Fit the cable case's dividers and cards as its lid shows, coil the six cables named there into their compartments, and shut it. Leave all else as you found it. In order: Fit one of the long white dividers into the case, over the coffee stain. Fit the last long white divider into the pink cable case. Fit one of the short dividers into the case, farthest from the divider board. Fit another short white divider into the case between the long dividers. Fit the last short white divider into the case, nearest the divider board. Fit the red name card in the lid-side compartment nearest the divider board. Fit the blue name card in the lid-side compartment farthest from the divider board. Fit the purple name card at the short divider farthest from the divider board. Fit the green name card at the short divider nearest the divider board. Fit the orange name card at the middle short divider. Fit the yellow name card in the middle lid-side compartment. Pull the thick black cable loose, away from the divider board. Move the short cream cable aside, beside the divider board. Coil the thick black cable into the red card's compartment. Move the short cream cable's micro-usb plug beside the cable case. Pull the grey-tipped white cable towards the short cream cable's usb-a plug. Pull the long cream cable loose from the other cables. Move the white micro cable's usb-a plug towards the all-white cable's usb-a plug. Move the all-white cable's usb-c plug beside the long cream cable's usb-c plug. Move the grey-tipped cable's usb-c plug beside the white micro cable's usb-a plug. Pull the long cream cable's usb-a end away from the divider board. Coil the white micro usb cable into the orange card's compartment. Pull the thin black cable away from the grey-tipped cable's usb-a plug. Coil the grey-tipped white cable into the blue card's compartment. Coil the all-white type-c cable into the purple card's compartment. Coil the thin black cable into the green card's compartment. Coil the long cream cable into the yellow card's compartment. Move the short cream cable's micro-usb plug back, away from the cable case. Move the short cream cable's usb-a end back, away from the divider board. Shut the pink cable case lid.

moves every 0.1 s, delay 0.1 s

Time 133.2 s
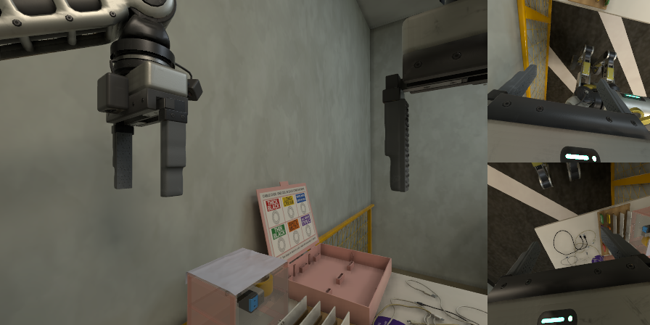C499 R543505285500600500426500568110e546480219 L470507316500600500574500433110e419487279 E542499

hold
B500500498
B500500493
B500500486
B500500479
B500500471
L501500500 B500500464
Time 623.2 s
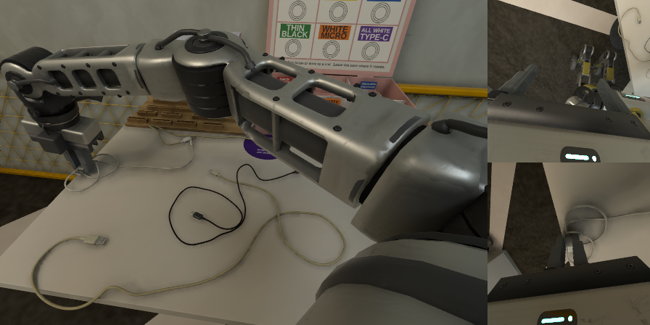C542 R412586340485599507599515498014e490526320 L404488212500600500577500564110e434468156 E460542

R520500482500443489500
R524500483499443491500
R528500486499443494500
R531499488500442497500
R533499492500442499500
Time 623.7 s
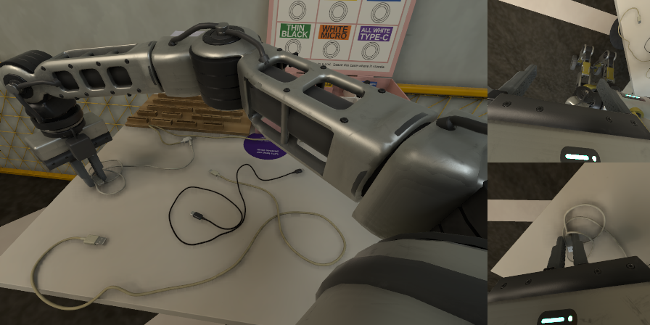C542 R424586332499600500553500585014e494525323 L404488212500600500577500564110e434468156 E460542

R534500496500443499500
R534500500500443499500
R534500504500442500500
R532500509500442500500
R530500513500442500500e529497510
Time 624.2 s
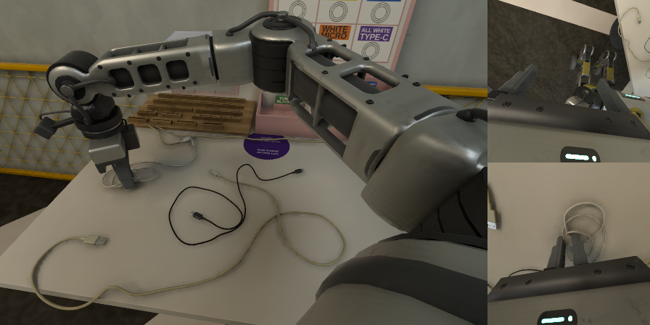C542 R442586331499600500452500588014e512524333 L404488212500600500577500564110e434468156 E460542

R526500517500442500500
R523500519500442500500
R519501520500442499500
R515501521500442499500
R510502521500442500500
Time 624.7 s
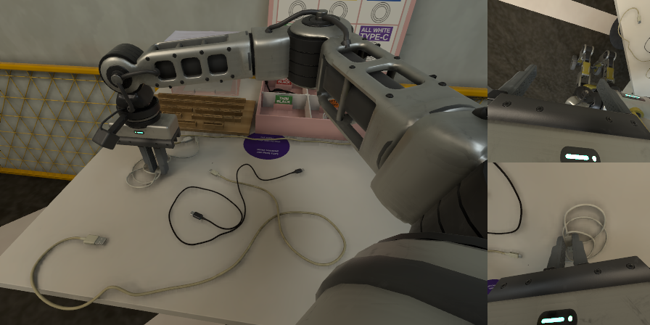C542 R454586341500600500400500501014e525524337 L404488212500600500577500564110e434468156 E460542

R506503520500442500500
R503504517500442500500
R500504513500443500500
R498503509501451501500
R498502506501463501500e496498500
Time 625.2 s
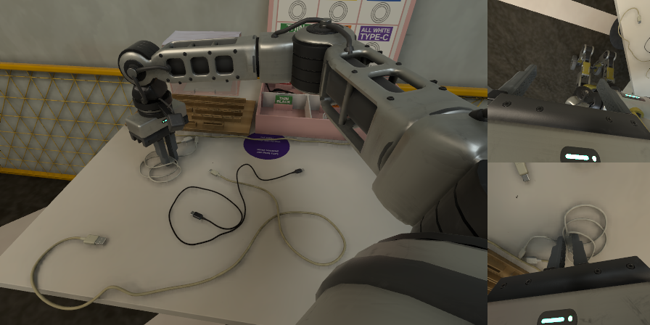C542 R456588349500600499448499415014e527527338 L404488212500600500577500564110e434468156 E460542

R499502503500478500500
R499502501500491500500
hold
hold
hold
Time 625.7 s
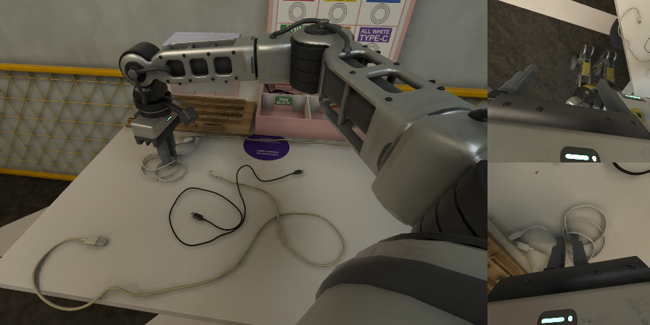C542 R456588351500600500473500404014e527527338 L404489212500600500577500564110e434468155 E460542

R500502500499500500510
R500502500499500500509
R500502500
hold
hold
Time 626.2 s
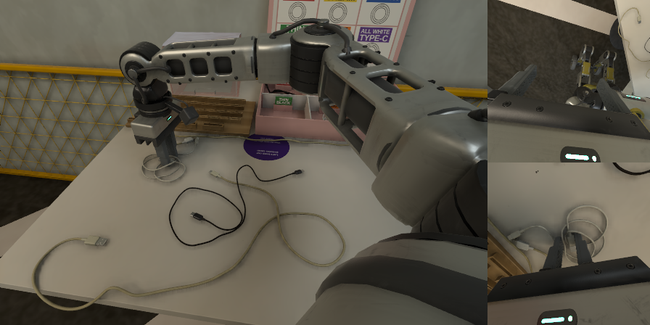C542 R456588351500600500473499404023e527527338 L404489212500600500577500564110e434468155 E460542

hold
R500499500
R500492500
R500486500500513500500
R500483500500535500500
R500487500500552500540
R499494500500558499540
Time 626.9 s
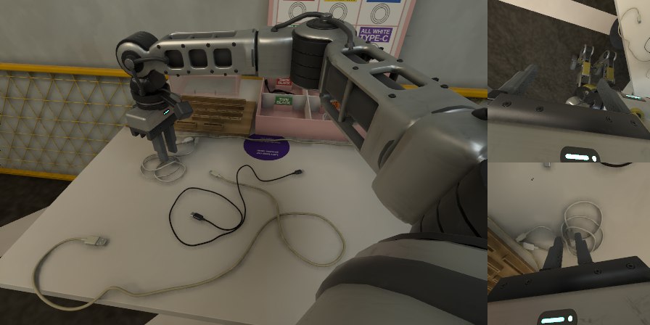C542 R456584351500600500452499412023e527525338 L404489212500600500577500564110e434468155 E460542

R498499501500558499539
R498500501500558500500
R499500501500558500500e500495499
R499500501500558500500
R498499501500558500500
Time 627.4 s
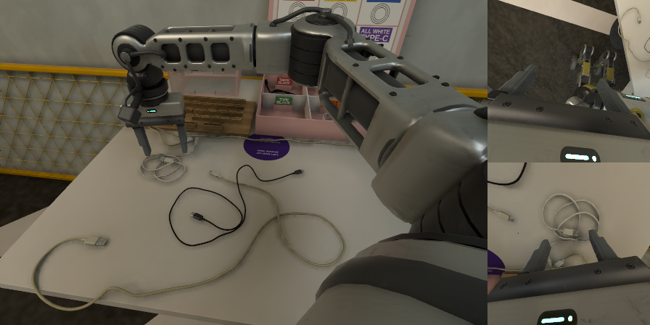C542 R455582351500600500400500498070e526523337 L404489211500600500577500564110e434468155 E460542

R498499501500558500500
R499500501500558500500
R499500501500558500500
R499500501500559500500
R498500500499559500500e498496499
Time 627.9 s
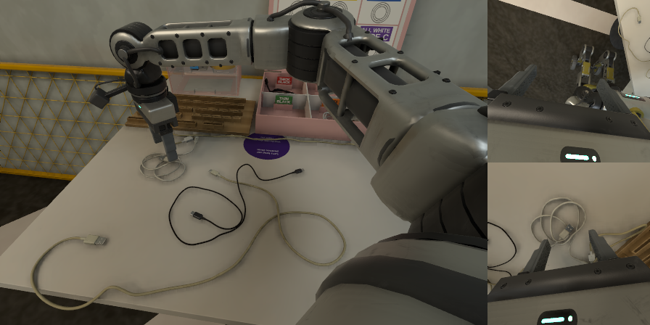C542 R455581352500600500450500586070e525522337 L404488212500600500577500564110e434468156 E460542

R499500501499558500500
R499500501500558500500
R498500501500558500500
R498500501500558500500
R499499501500558499500
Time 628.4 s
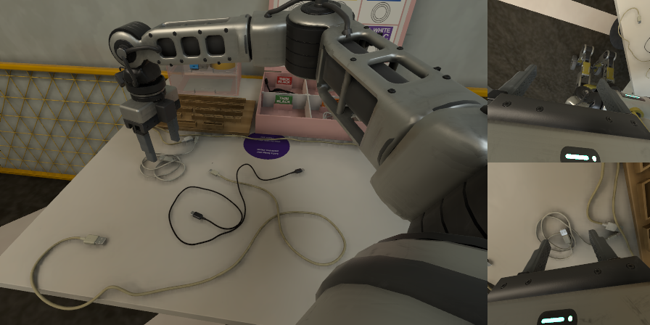C542 R454581352500600499551501586070e524520337 L404488212500600500577500564110e434468156 E460542

R499499501500558499500
R498500501500558500500e497495499
R498500501500558500500
R499500501500558500500
R499500501500558500500
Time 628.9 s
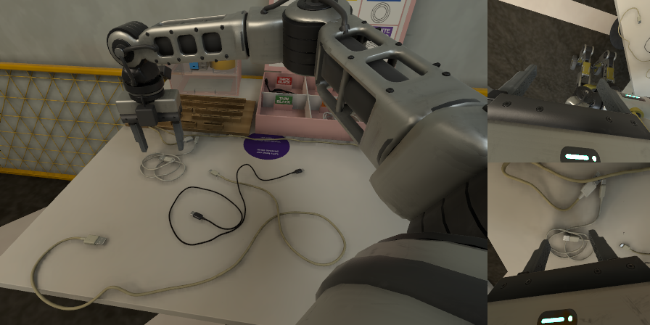C542 R453581353500600500600500497070e523519336 L404488212500600500577500564110e434468156 E460542

R499500501500558500500
R498499501499558500500
R498500501499559500500e496493498
R499500501500559499500
R499500501500545499500
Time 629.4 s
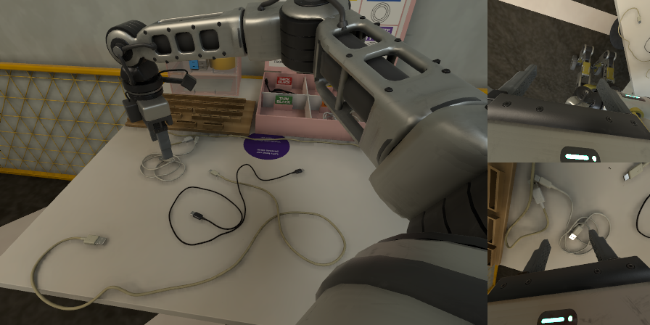C542 R452581353500600499546500411070e522517336 L404488212500600500577500564110e434468155 E460542

R499500500500522500500
R500500500500506500500
hold
hold
R504509498500500500472
